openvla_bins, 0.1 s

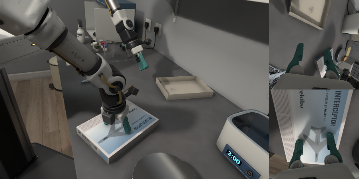R -57 117 586, 2 74 68, 89 29 -35, 64. L 40 -105 809, 43 90 9, 22 0 -98, 53. Camera 1215, 7 -85 -53

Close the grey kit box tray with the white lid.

129 126 131 127 135 133 228 116 129 125 119 127 123 188
